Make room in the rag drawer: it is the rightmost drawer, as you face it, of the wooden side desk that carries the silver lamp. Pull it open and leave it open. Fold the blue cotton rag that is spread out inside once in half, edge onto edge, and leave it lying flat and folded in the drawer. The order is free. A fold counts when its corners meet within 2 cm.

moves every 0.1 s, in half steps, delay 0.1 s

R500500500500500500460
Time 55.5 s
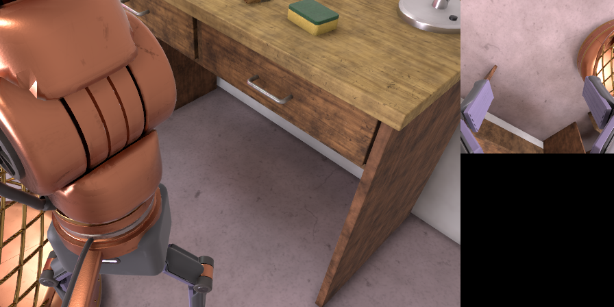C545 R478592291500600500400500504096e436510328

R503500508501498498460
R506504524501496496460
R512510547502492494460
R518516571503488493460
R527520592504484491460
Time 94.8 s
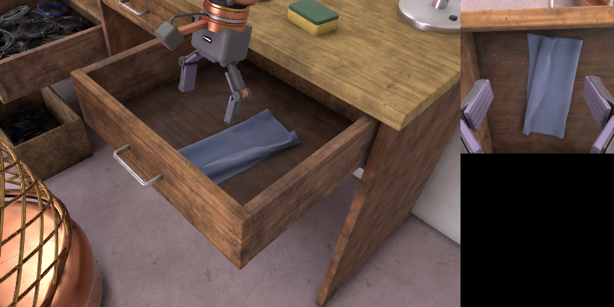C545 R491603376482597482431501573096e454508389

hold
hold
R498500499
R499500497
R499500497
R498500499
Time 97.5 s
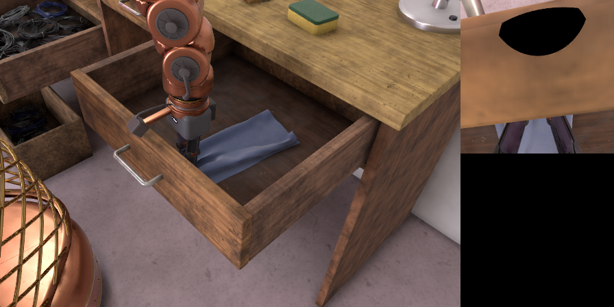C545 R481642382495600496443500582006e453528388

R509500486500500500540
R509502486500500500540
R511502487500500500538
R511502487
R511502487
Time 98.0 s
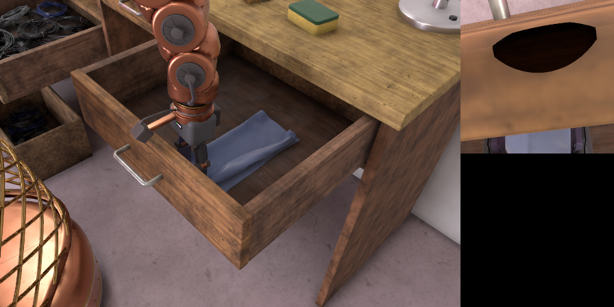C545 R483642378494600496443500582052e454529384

R509500488
R507488494
R503470499500498500500
R504444501497498501500
R507420503497498503500
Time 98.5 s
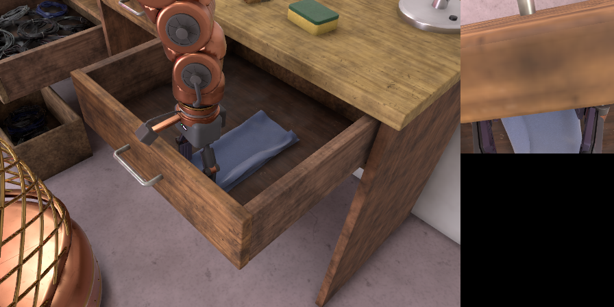C545 R485638376494600496442500581068e454525383

R514404503492492510500
R518398503487486517500
R520400503487486518500
R521410501490488515500e505474510
R515436499491490512500e500490504
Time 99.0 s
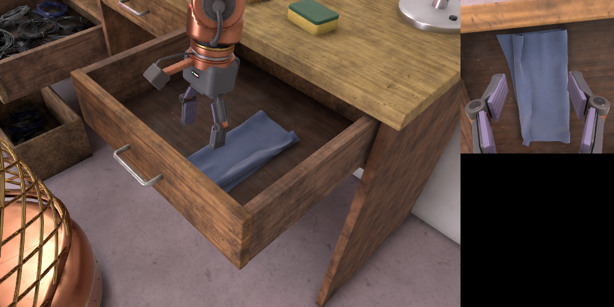C545 R489612377485598486434501576068e453511389

R509460499495494509500e505494504
R506480502e502498501
hold
R499500497
hold
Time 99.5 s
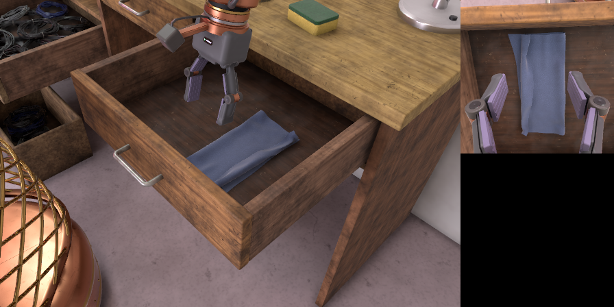C545 R491605377481597483432500573068e454511389

hold
hold
R502498501
hold
R501500503
hold
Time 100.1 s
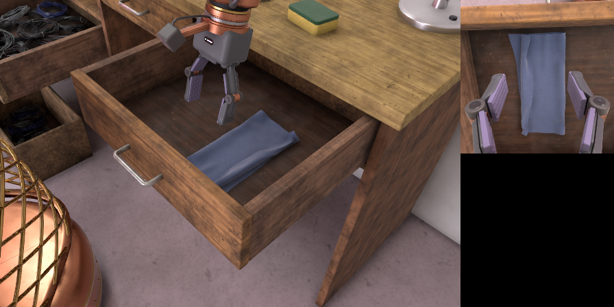C545 R491605377481597483432500573068e454511389

hold
hold
R506510507501498496460
R513522516503498493460
R524540528506498489460
R533554538510496485460
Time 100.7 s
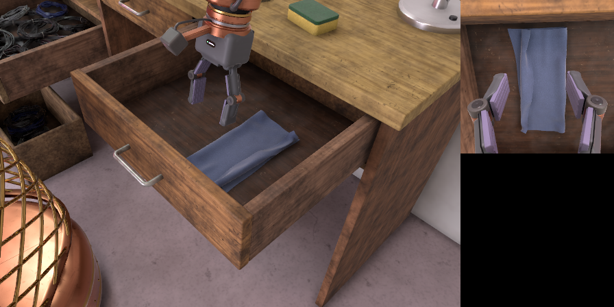C545 R493608380485597484431501572057e455514390

R542568548512494479460
R545572551513494477460
R541574545512496479464
R530574533511498483500
R518572522506498489500
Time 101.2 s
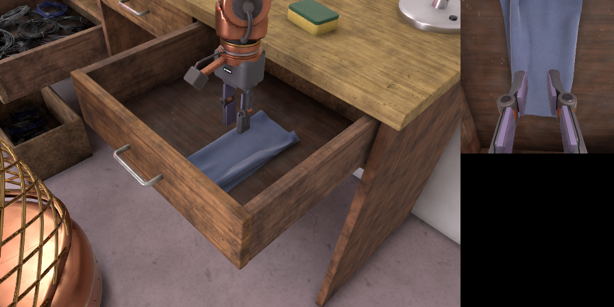C545 R504627391501600494429505570013e458527392

R511564511
R504550506e505546493
R501538503
R502526501
R500520500
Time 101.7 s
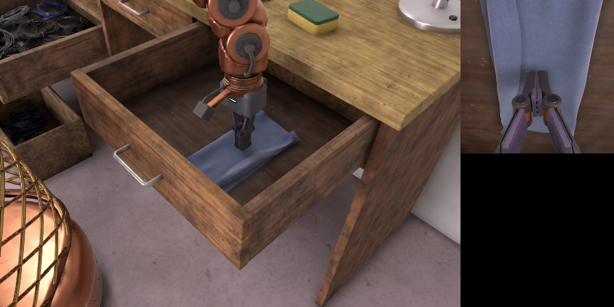C545 R507641394504600495428506569000e460539391

R499510497
R498504499
hold
hold
hold
R500502500500500500540
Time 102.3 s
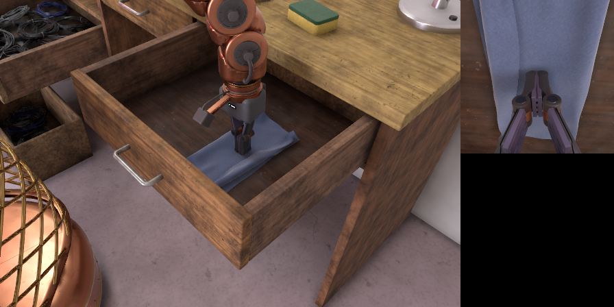C545 R507643394505600496428506569000e460540391

R500502500500500500540
R500502500500500500540
R497502501500500500540
R497504501500500500540
R499504502500500500540
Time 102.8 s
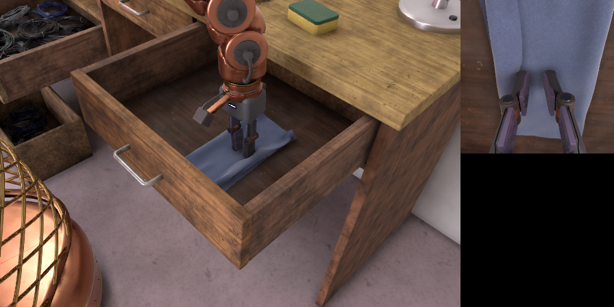C545 R507642394505600496428507570028e459539391

R500504500500500500540
R500502500500500500538
hold
hold
hold
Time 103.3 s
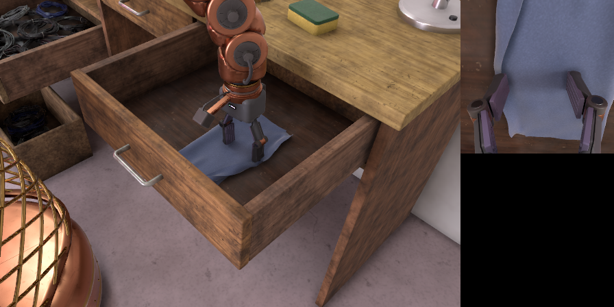C545 R507643394505600496428506570074e460540391

hold
hold
R501500498
R504500495
R507500492
R510502491
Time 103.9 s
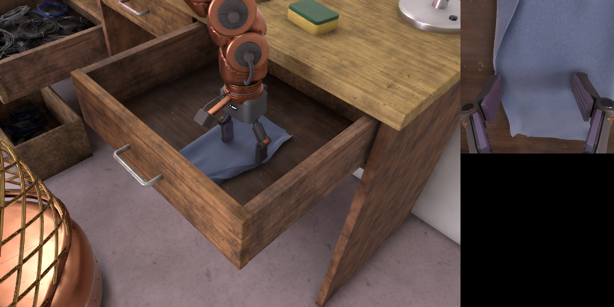C545 R508643393505600496428506569076e460540390

R511504489
R511506489
R507504492
hold
hold
